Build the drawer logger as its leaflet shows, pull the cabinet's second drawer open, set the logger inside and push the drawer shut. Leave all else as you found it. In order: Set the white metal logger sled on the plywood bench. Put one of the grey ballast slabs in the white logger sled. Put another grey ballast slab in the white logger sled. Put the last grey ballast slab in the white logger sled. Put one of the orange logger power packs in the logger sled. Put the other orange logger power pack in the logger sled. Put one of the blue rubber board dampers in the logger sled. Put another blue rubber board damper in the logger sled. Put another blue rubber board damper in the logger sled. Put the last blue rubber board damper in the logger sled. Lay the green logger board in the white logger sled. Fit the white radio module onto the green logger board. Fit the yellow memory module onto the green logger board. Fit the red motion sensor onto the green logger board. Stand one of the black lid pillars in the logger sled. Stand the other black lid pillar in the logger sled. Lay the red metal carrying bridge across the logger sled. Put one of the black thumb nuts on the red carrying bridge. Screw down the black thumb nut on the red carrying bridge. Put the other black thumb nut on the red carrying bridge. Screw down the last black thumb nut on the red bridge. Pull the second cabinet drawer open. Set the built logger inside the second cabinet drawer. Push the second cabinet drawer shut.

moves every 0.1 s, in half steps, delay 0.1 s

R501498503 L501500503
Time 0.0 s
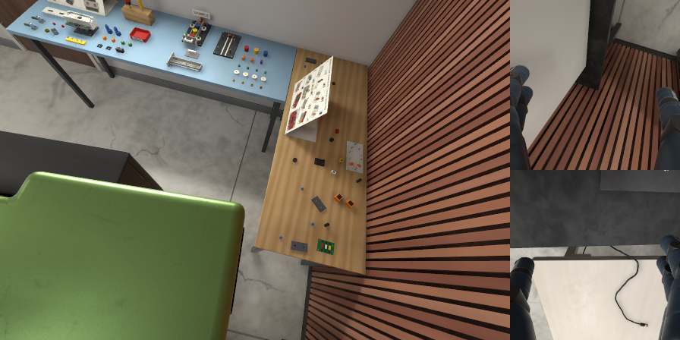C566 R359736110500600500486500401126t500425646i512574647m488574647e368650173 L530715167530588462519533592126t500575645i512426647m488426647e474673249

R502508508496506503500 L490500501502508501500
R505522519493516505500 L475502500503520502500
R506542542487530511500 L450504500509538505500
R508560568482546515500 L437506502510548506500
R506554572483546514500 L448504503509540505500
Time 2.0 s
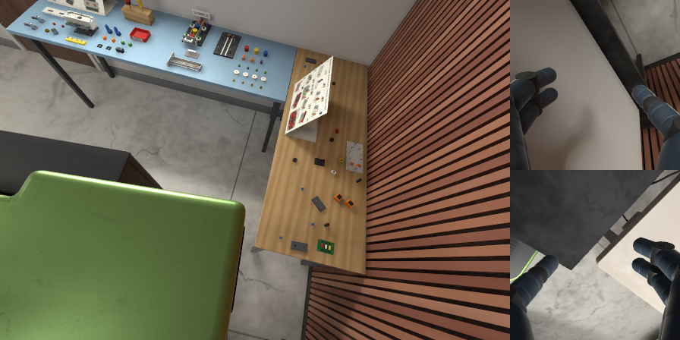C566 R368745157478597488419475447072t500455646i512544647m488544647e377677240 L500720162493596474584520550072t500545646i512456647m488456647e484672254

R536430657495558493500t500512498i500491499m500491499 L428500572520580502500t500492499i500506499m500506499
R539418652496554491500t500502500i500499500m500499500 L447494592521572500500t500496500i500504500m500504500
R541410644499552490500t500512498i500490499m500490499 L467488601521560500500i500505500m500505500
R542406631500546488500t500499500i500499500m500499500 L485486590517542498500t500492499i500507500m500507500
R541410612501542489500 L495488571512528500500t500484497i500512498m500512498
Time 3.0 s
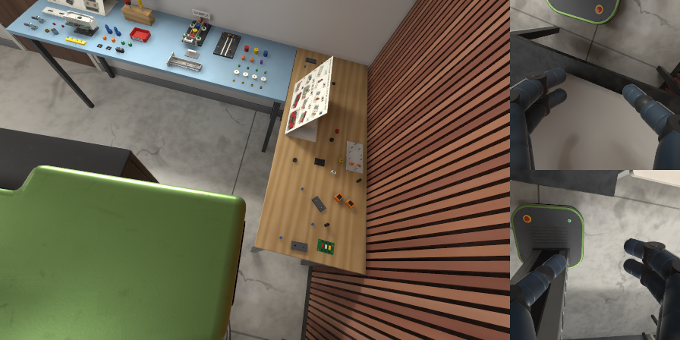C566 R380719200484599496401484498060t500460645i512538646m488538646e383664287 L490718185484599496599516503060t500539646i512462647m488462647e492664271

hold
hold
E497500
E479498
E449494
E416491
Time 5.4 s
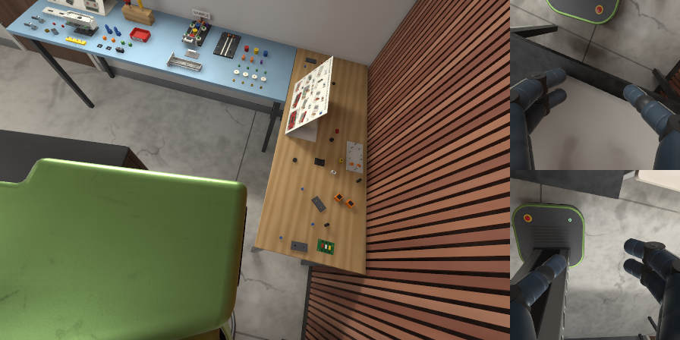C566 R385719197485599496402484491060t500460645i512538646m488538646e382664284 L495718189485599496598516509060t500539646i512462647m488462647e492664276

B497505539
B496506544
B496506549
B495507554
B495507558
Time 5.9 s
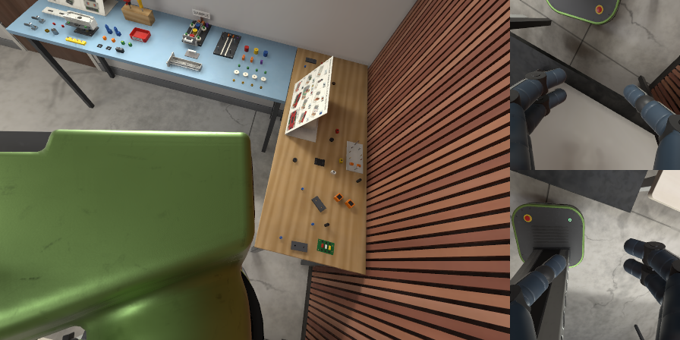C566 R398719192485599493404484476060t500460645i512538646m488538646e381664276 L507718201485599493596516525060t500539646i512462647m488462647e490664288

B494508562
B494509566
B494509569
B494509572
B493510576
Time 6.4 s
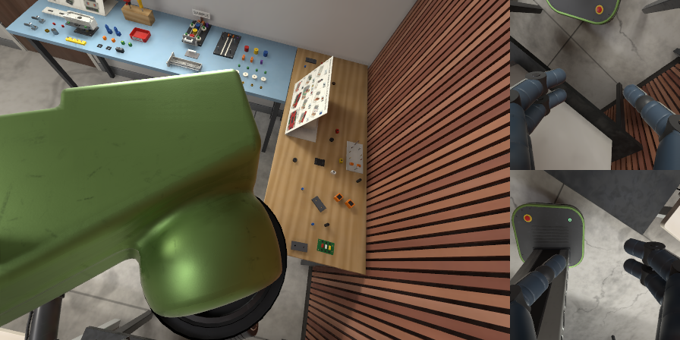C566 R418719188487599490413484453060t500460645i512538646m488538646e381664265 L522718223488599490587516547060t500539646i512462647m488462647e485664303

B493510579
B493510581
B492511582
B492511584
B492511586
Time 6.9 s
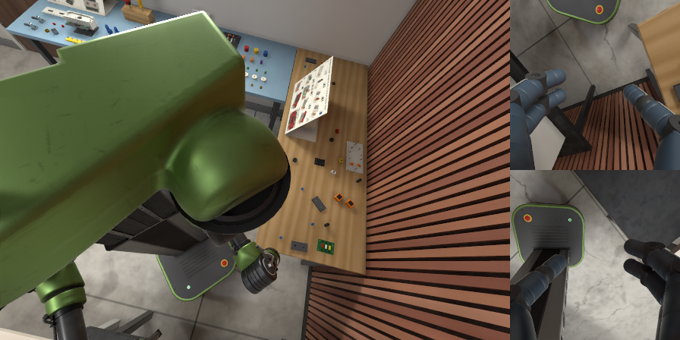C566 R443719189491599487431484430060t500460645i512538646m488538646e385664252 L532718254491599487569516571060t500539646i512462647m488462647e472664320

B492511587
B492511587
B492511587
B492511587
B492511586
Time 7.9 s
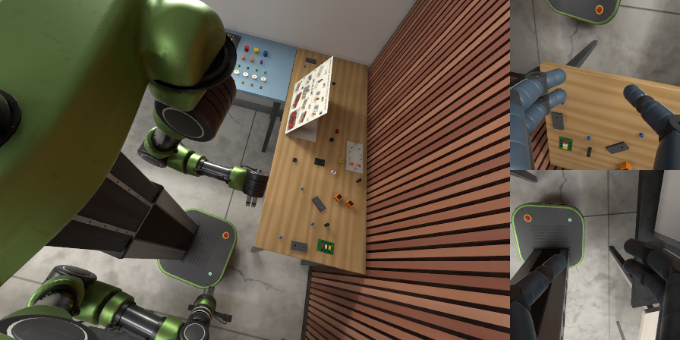C566 R488719215500599484484484403060t500460645i512538646m488538646e403664233 L523718319500599484516516597060t500539646i512462647m488462647e439664338

B493510576
B493509573
B494509569
B494509566
B495508562
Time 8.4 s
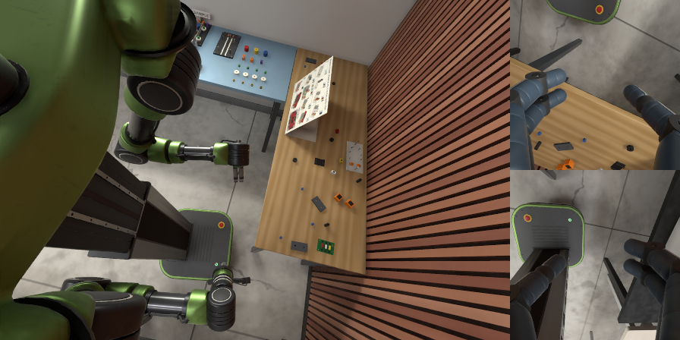C566 R502719236505599485514484402060t500460645i512538646m488538646e417664228 L504718347505599485486516598060t500539646i512462647m488462647e416664339

B495507558
B495507554
B495507550
B496506544
B497505539
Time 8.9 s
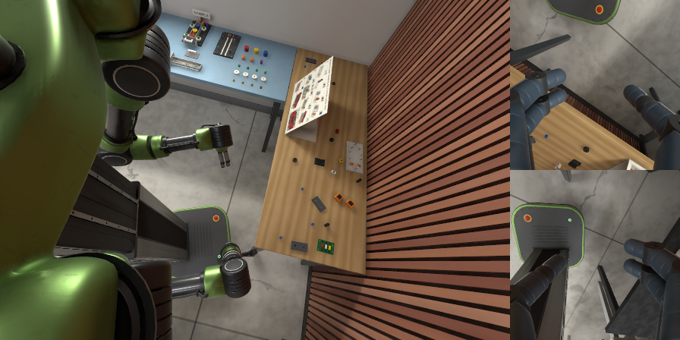C566 R507719251508599486532484407060t500460645i512538646m488538646e424664228 L489718360508599486468516593060t500539646i512462647m488462647e406664337

B497504534
B498504529
B498503524
R501500498 B498503518
B499502513
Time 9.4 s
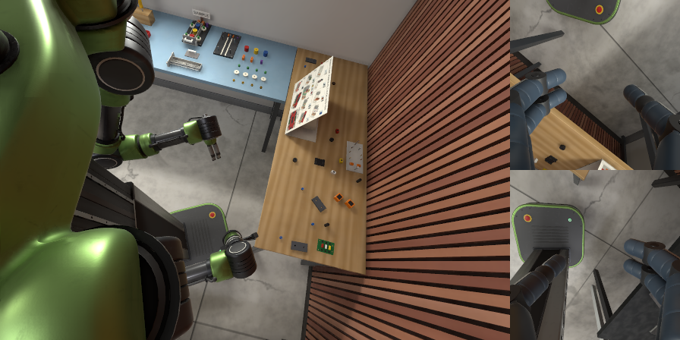C566 R509719262510599487544484411060t500460645i512538646m488538646e430664228 L477718368510599487456516588060t500539646i512462647m488462647e397664333

B500501507
hold
hold
R514488502501500496500 L484508492499504502500
R531474508502498492500 L461518485499508502500
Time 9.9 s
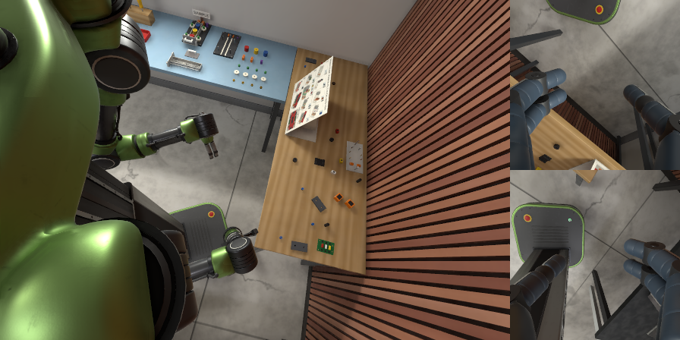C566 R510719264510599487545484412060t500460645i512538646m488538646e430664228 L476718369510599487454516588060t500539646i512462647m488462647e396664333

R558454517505498485500 L426532476499514504500
R579438524507496479500 L401542468498520506500
R596422527506496475500 L388548463498524506500
R606412530507494473500 L388550461498524506500
R610408532507494471500 L406542467498520506500
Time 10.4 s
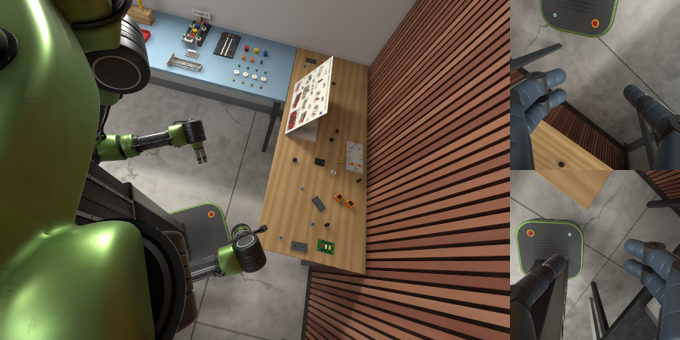C566 R521710267520598491545482413060t500460645i512538646m488538646e437668231 L462725364506599486463515592060t500539646i512462647m488462647e384655329

R610408532508496469500 L428532474499514504500
R602414529507496471500 L456520486
R594422527507496473500 L477510493
R575436522505496478500 L490504497500502500500
R556452516503498484500
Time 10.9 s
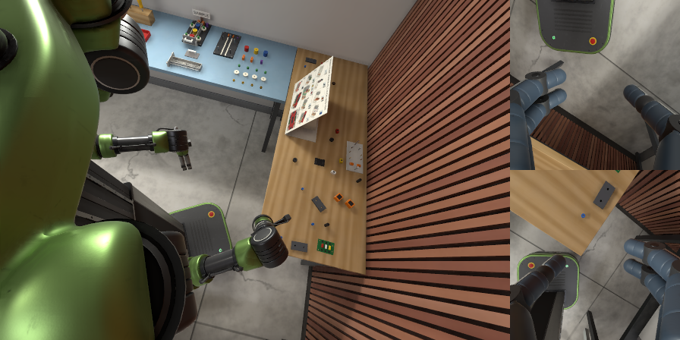C566 R542692273539592497544478413060t500460645i512538646m488538646e455675236 L448731359502599485471515595060t500539646i512462647m488462647e373645328

R532470511
hold
hold
hold
hold
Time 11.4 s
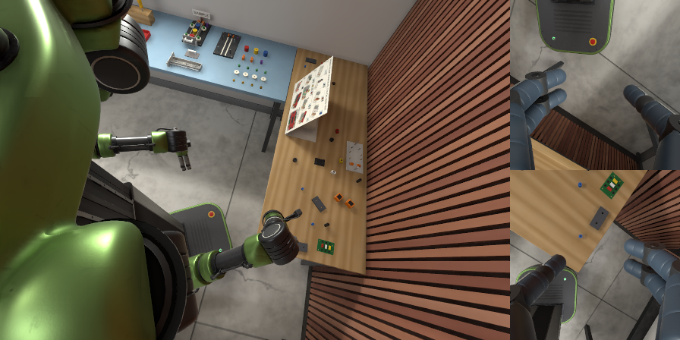C566 R550685275546589498543476413060t500460645i512538646m488538646e462676239 L447731359502599485472515595060t500539646i512462647m488462647e373645329

hold
B502505497
B507513492
L501500503 B513522485
B518530479
L505502512498500501500 B522538473
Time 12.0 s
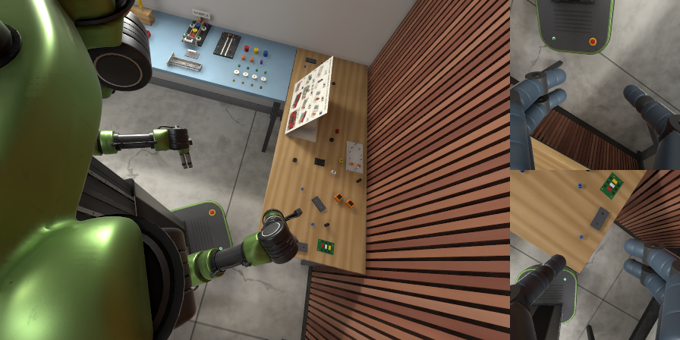C566 R550685278546589497540477412060t500460645i512538646m488538646e462676247 L451731365502599485475515596060t500539646i512462647m488462647e377645341

L504502509 B526544468
B530550464
B532554461
B534557459
B535559458
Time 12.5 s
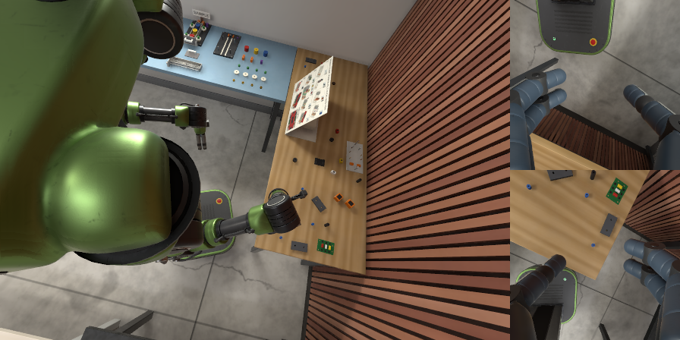C566 R556685294545589491529476407060t500460645i512538646m488538646e464676275 L468731393499599484488516598060t500539646i512462647m488462647e392645378

B536559457
B535558458
B533555460
B531552463
B528547466
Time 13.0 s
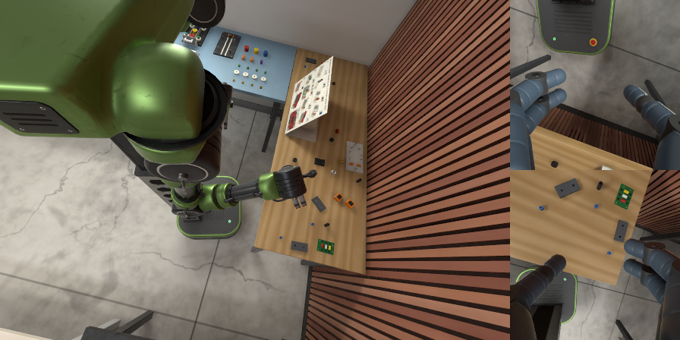C566 R565685312543589484514476404060t500460645i512538646m488538646e470676306 L493731423497599484503516599060t500539646i512462647m488462647e416645419

B524541471
B519533476
B515525482
B510517488
hold
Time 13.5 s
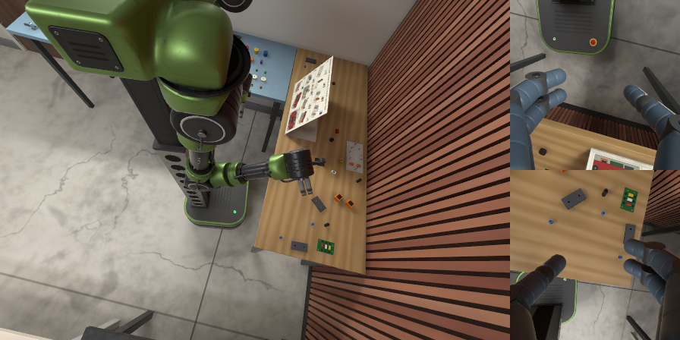C566 R572685321541589480505476403060t500460645i512538646m488538646e476676322 L511731438495599484512516598060t500539646i512462647m488462647e431645439

B506502506
B518503521
B532506538
B544508551
B551510559
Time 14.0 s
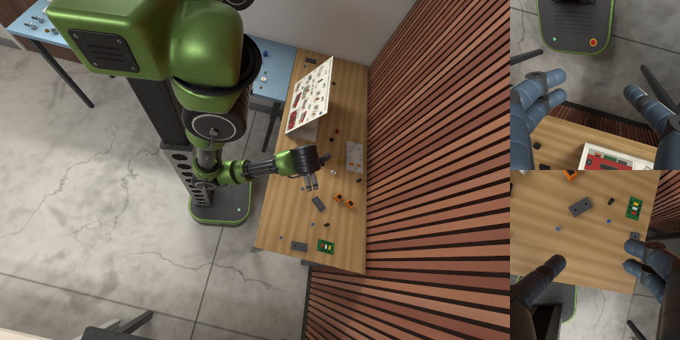C566 R583685328543589484512476404060t500460645i512538646m488538646e494676324 L514731441497599485505515599060t500539646i512462647m488462647e437645435

B553512561
B550511558
B542508549
B529505536
B514503518
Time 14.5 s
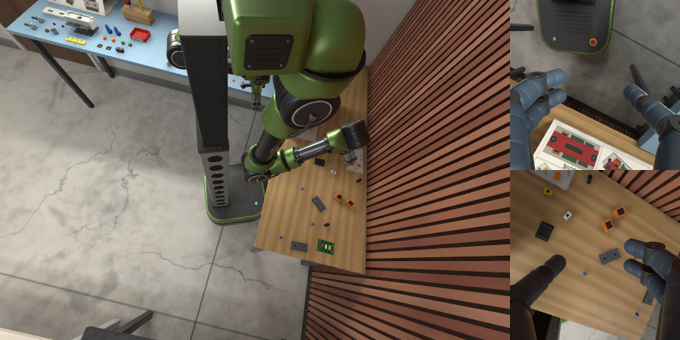C566 R620686357544589492532476408060t500460645i512538646m488538646e528676332 L529731453499599484484516597060t500539646i512462647m488462647e451645431

hold
hold
hold
hold
hold
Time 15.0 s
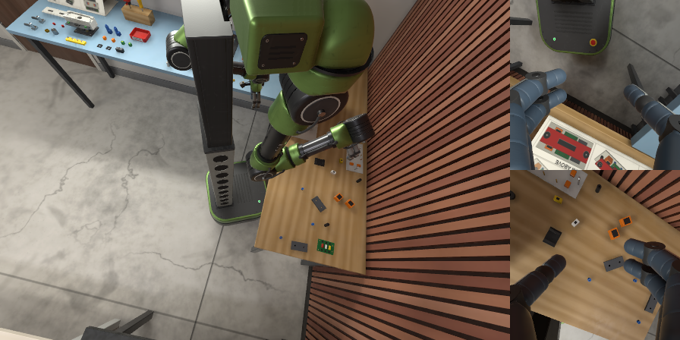C566 R620685359545589493533476409060t500460645i512538646m488538646e529676332 L527731453500599484483516597060t500539646i512462647m488462647e451645431

hold
hold
hold
hold
L498500500
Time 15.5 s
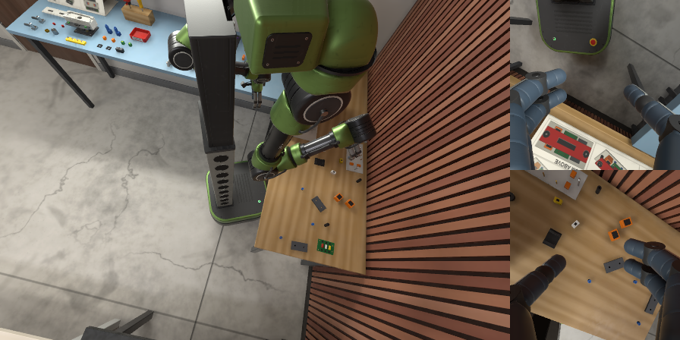C566 R621685359545589493533476409060t500460645i512538646m488538646e529676332 L529731454500599484483516597060t500539646i512462647m488462647e451645431

R500508500e500508500 L500508500e500508500
R502520500e500520500 L502520500e500520502
R502536500e500536500 L502536500e500536502
R500550500e498546500 L500550500e500548502
R500564500e494552499 L500564500e502556500
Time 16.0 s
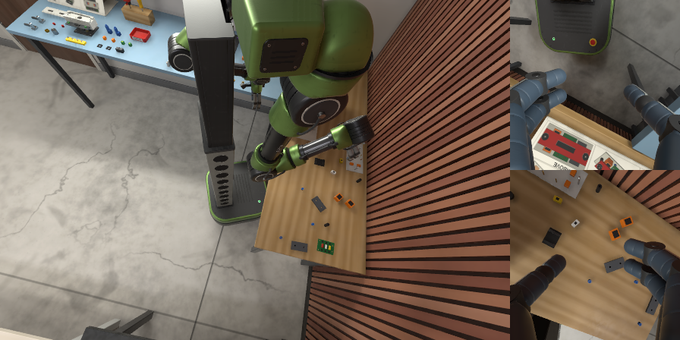C566 R621689359545589493533476409060t500460645i512538646m488538646e529680332 L528735453500599484483516597060t500539646i512462647m488462647e451650431

R500566500e492554498 L500566500e502558500
R500562500e496554499 L500562500e502558500
R500558500e498556500 L500558500e500556500
R500556500e500556500 L500556500e500556500
R500554500e502556500 L500552500e498554500
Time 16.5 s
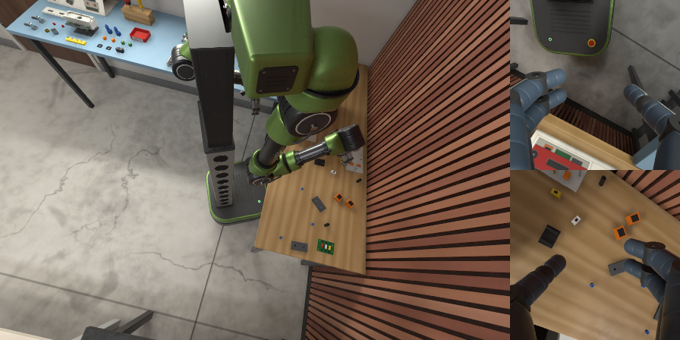C566 R621702359545589493533476409060t500460645i512538646m488538646e528691332 L528747453500599484483516597060t500539646i512462647m488462647e452661431

R500554500e502556500 L500552500e498554500
R500554500e502556500 L498554500e498554500
R500554500e500556500 L498556500e500556500
R500554500e502556500 L500554500e500556500
R500554500e500556500 L500554500e500556500
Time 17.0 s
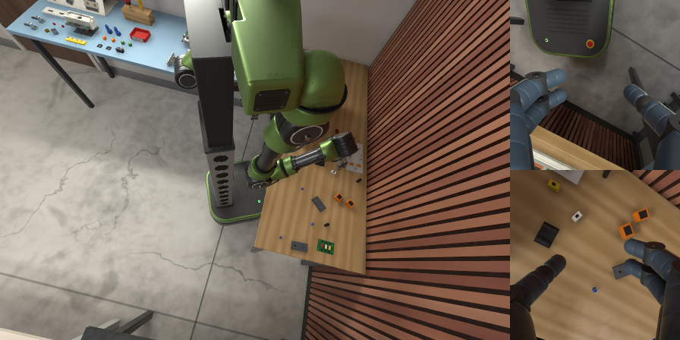C566 R621712359545589493533476409060t500460645i512538646m488538646e528701332 L528757453500599484483516597060t500539646i512462647m488462647e452670431

R500556500e500556500 L500556500e500556500
R500556500e500556500 L500556500e500556500
R500554500e502556500 L500554500e500556500
R500548500e506556501 L500548500e498554500
R500536500e508552502 L500536500e496546499
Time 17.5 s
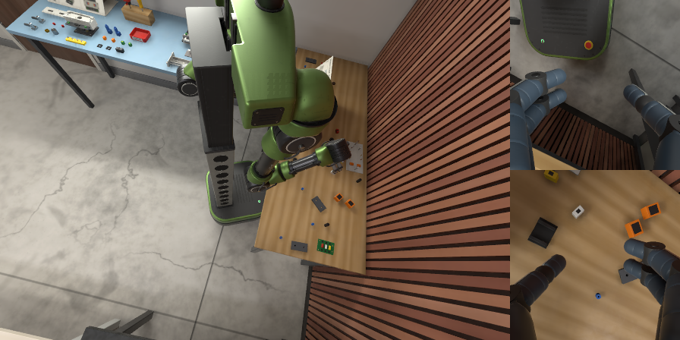C566 R621723359545589493533476409060t500460645i512538646m488538646e528712332 L528768453500599484483516597060t500539646i512462647m488462647e452681431

L500522500
hold
hold
hold
R504508509495490497500t500497500i500504500m500504500
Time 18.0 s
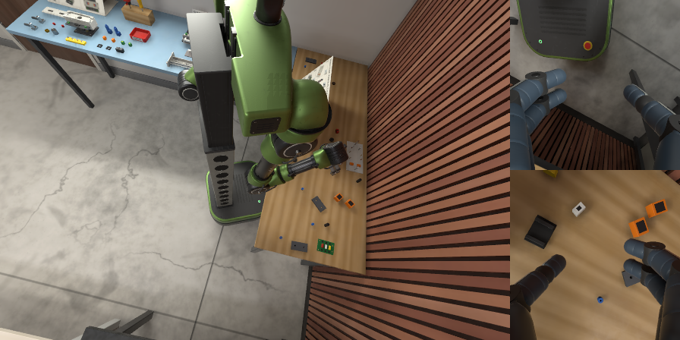C566 R621727359545589493533476409060t500460645i512538646m488538646e529718332 L528773453500599484483516597060t500539646i512462647m488462647e451687430

R512512521489476492500t500488500i500512500m500512500
R522522539480456486500t500487500i500513500m500513500
R532528554473442480500
R542534566468428477500
R548536573466422475500
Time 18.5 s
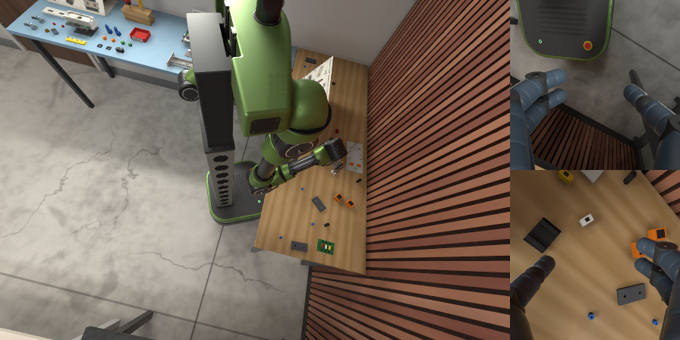C566 R626731367555583496554460426086t500448645i512551646m488551646e533719331 L528773453500599484483516597060t500539646i512462647m488462647e451687430

R551534578466416475500
R553532578466416475500
R556530573466414477500
R560530567468414477500
R563530562468412479500
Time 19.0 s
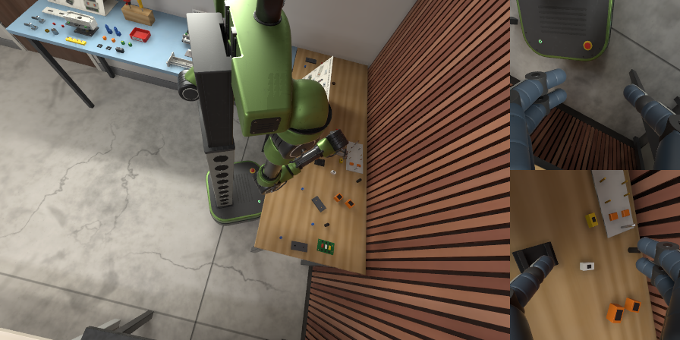C566 R636737381566574511574439472087t500447645i512551646m488551646e540719334 L528773454500599484483516597060t500539646i512462647m488462647e451687430

R566526555467412481500
R568520545467412483500
R568514535466412485500
R568504524466412485500
R568496516466412487500
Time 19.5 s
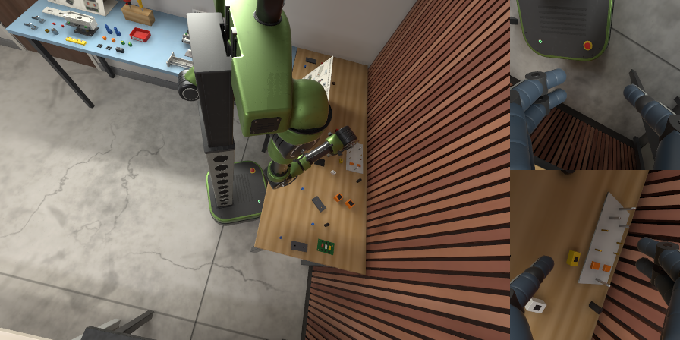C566 R651742392560571537561430537087t500447645i512551646m488551646e556718341 L528773454500599484483516597060t500539646i512462647m488462647e451687430

R566482508464412486500
R561472502464412488500
R553462501464412488500
R545454499463412490500
R536454503462412488500
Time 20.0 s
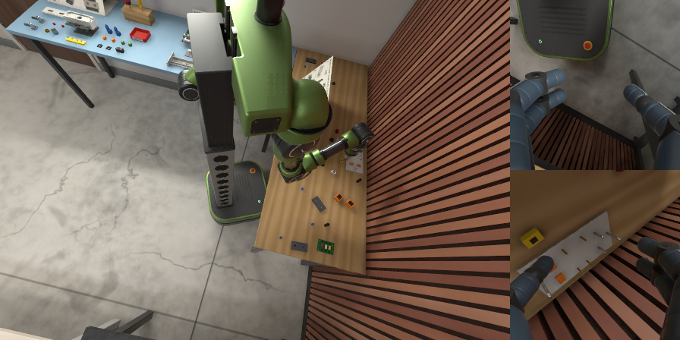C566 R663737393538578549518441579087t500447645i512551646m488551646e571714347 L528773454500599484483516597060t500539646i512462647m488462647e451687430

R531456508462414488500
R524462513462414488500
R521470517462414488500
R519482518460414488500
R521496519460414488500
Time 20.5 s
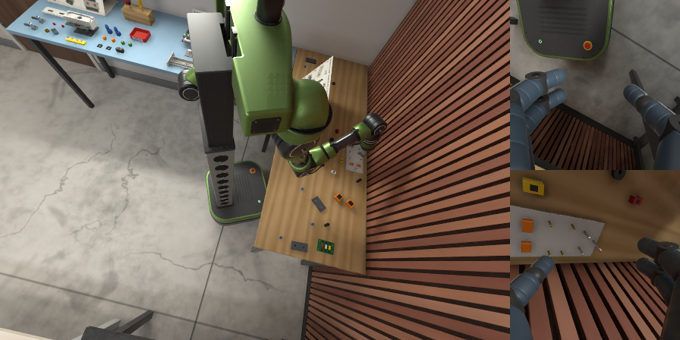C566 R667730396518587545468462587087t500447645i512551646m488551646e580711352 L528773454500599484483516597060t500539646i512462647m488462647e451687430

R523512515457414489500
R528526512457416491500
R536544505457416491500
R541558500457416493500
R544570493458420493500
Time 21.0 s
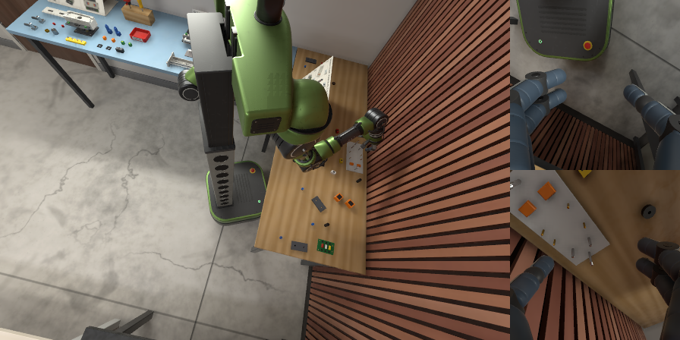C566 R674736398502598520417490555087t500447645i512551646m488551646e586706358 L528773454500599484483516597060t500539646i512462647m488462647e451687430

R543576489462426494500
R534574485470444496500
R525564487480460498500
R512542490
hold
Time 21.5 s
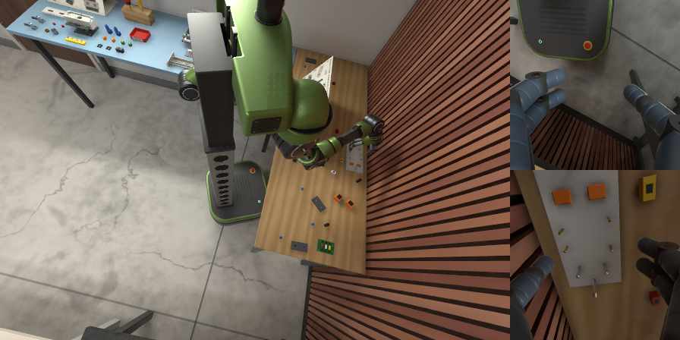C566 R681750395499600500402499521087t500447645i512551646m488551646e588705359 L528773454500599484483516597060t500539646i512462647m488462647e451687430

hold
R498502498
R498500498500500498500
hold
hold
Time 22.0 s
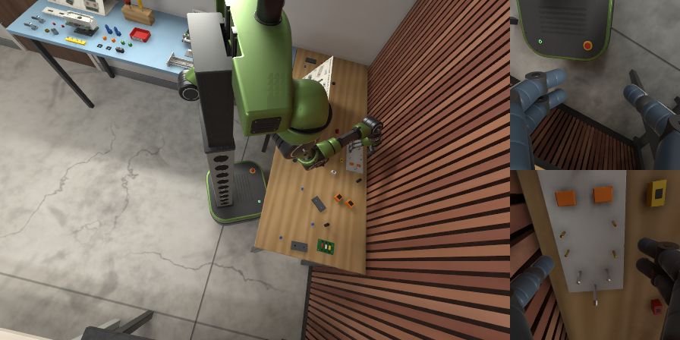C566 R681751395500600500402500520087t500447645i512551646m488551646e588705358 L528773454500599484483516597060t500539646i512462647m488462647e451687430

R503514496
R507530493
R508538491
R507538493
R503534495
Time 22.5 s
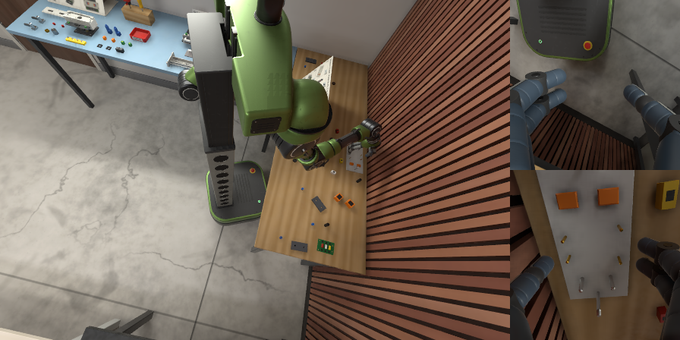C566 R682756394500600500402500520087t500447645i512551646m488551646e588705358 L528773454500599484483516597060t500539646i512462647m488462647e451687430

R503532495
R501530496
R501528496
R498520498
hold
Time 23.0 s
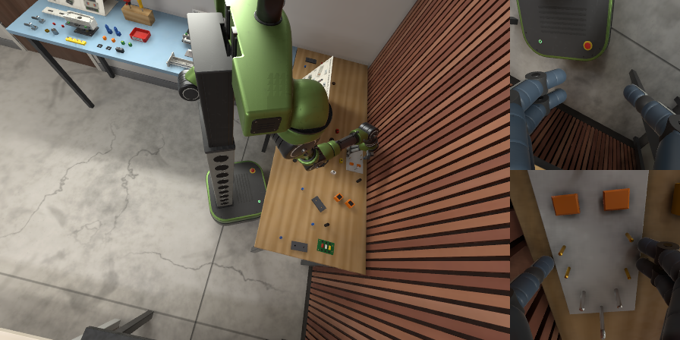C566 R683762393500600500402500520087t500447645i512551646m488551646e589705358 L528773454500599484483516597060t500539646i512462647m488462647e451687430

hold
Rt500504500i500495500m500495500
R498502498t500512500i500487500m500487500
Rt500512500
Rt500503500i500496500m500496500
Rt500510499i500489500m500489500
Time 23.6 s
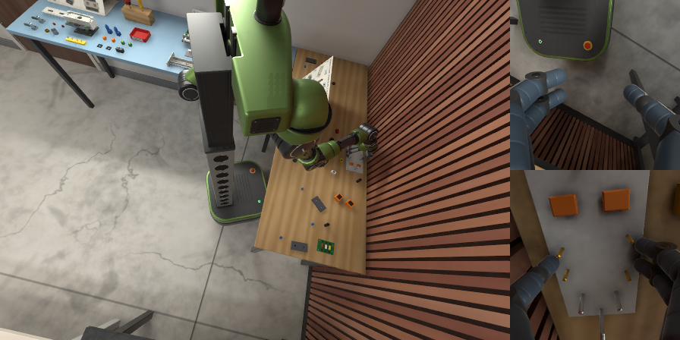C566 R682762394500600500402500520077t500454645i512548646m488548646e589705358 L528773454500599484483516597060t500539646i512462647m488462647e451687430

Rt500520497i500481499m500481499
Rt500524497i500478499m500478499
hold
R500502498498500498500
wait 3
R498498498
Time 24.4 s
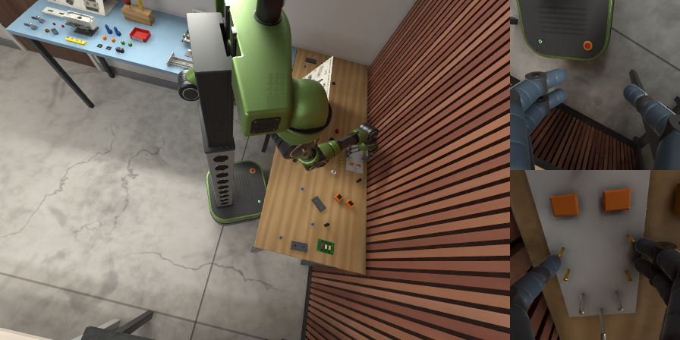C566 R683762394499600500402499520077t500455645i512549647m488549647e589705358 L528773454500599484483516597060t500539646i512462647m488462647e451687430

R498494498
R498490498
R498486498
R498484498
hold
hold
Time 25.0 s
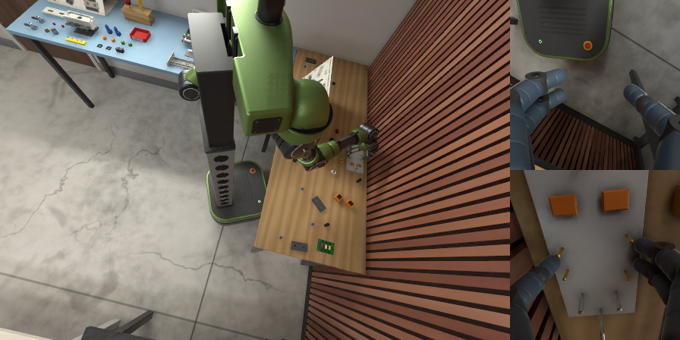C566 R683762393500600500402500520077t500454646i512548647m488548647e588705358 L529773454500599484483516597060t500539646i512462647m488462647e451687430

hold
hold
R498482500 L507498495497490493500
R494470499 L519498490495478485500
R483460494 L534496483491460474500
R469458490500498500500 L546492477488444467500
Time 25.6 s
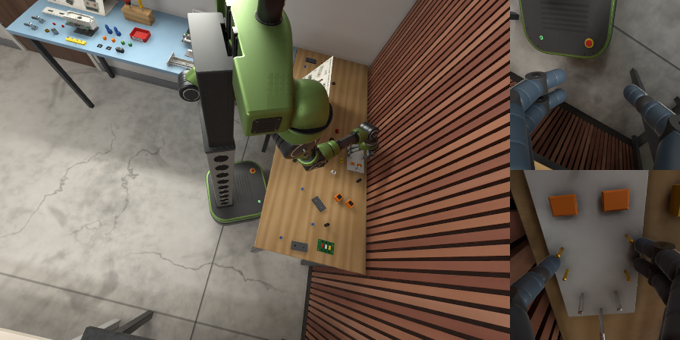C566 R682759393501600500402501520077t500454646i512548647m488548647e587706358 L530773453505598483477518596060t500539646i512462647m488462647e451687428

R445466478500494500500 L554488476485432462500
R421480465500490500500 L558482477482424459500
R401490455500486500500 L557478483480420459500
R390494449500486500500 L553474491479416461500
R387494446500486500500 L547472498479414463500
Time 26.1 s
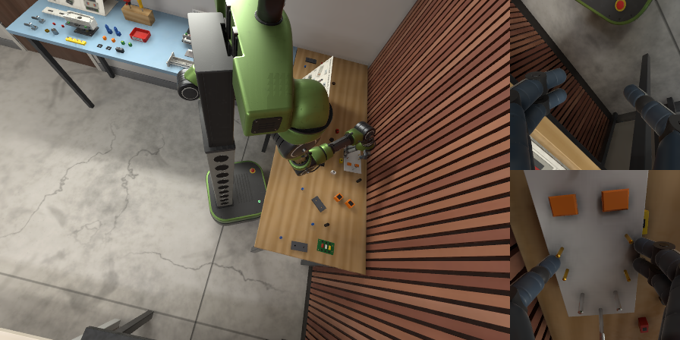C566 R669755388501600500401501515077t500454646i512548647m488548647e573713350 L542770449539590483442538572060t500539646i512462647m488462647e450685429

R384494447500486502500 L544472503478414467500
R385494445500486502500 L535472507478414469500
R387494444500484502500 L528472512475414472500
R387496442500484500500 L520474514475412474500
R387496444500484500500 L513476517474412478500
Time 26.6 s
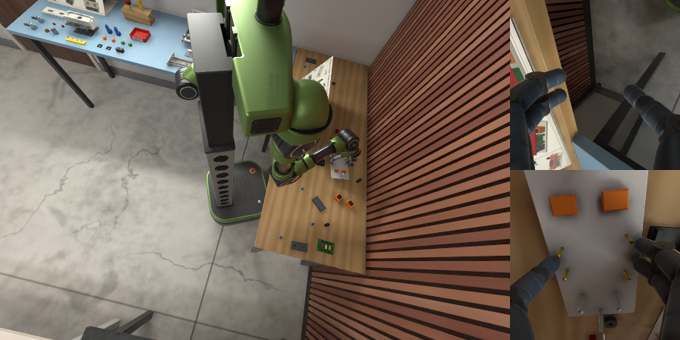C566 R647754377501600500400501504077t500454646i512548647m488548647e551719339 L551764451563578503424561523060t500539646i512462647m488462647e449684427

R389500444500486500500 L505480515473412482500
R390500449500486502500 L497484514471412484500
R391500447500486502500 L489486512470412488500
R388498448500486502500 L483488511469412490500
R387498446500486500500 L478492508469412494500
